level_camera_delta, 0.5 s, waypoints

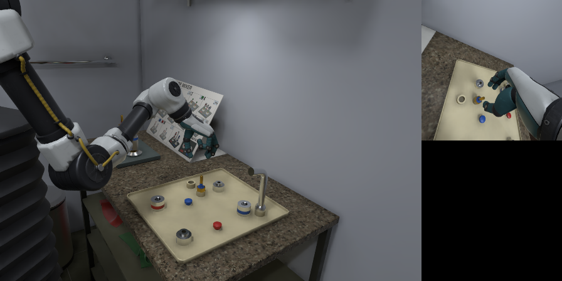R -17 369 847, 0 100 0, 97 0 22, 38, tips 15 20 124, 24 73 125, 7 74 125, -10 40 66, -22 39 60. Base. Camera 512, 2 36 93, 100 -5 0

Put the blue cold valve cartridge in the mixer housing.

R500504501500500500500t500500500i500500500m500500500r500500499l500500500 B500500481
